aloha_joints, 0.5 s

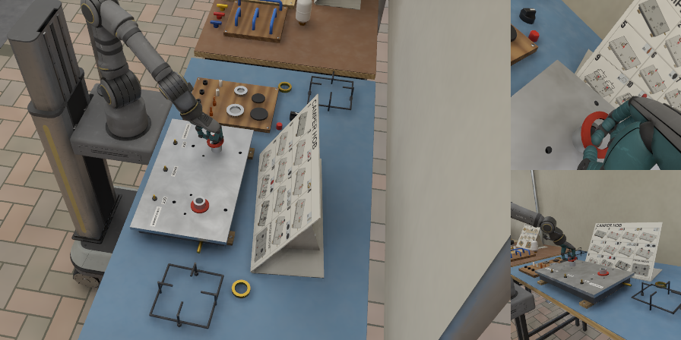R joints 42 -16 10 132 27 36 -40, 370 -130 74, -7 3 -100, 98 -17 -7, 0, tips 15 29 90, 16 45 91, 5 37 54. Torso joints 460. Base. Camera 657 -1205 1229, -9 65 -76, 99 17 3
[0.737, -0.287, 0.170, 2.310, 0.471, 0.632, -0.695, 0.00, 0.015, 0.029, 0.090, 0.016, 0.045, 0.091, 0.005, 0.037, 0.054, 0.460, 0.000, 0.000, 0.000]

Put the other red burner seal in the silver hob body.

[0.737, -0.282, 0.175, 2.305, 0.467, 0.630, -0.689, 0.01, 0.015, 0.032, 0.089, 0.016, 0.042, 0.089, 0.005, 0.037, 0.054, 0.460, 0.000, 0.000, 0.000]
